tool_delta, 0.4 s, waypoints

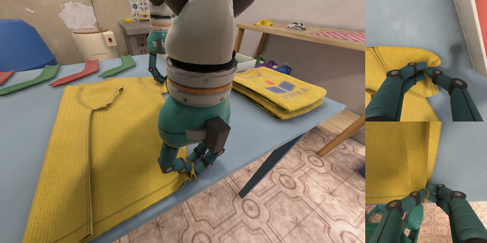R 13 212 115, -1 100 0, 89 1 45, 0, tips 0 -6 142, 12 8 145, -12 8 145. L -67 211 456, -4 100 1, 100 4 -6, 0, tips 0 7 143, 12 -7 145, -12 -7 145. Base. Head 14 43. Camera 227, 0 68 73, 100 0 0

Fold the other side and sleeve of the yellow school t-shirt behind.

R501497492495499501500t500507497i500493498m500493498 L496492477493500491501t500492497i500506498m500505498 E501500
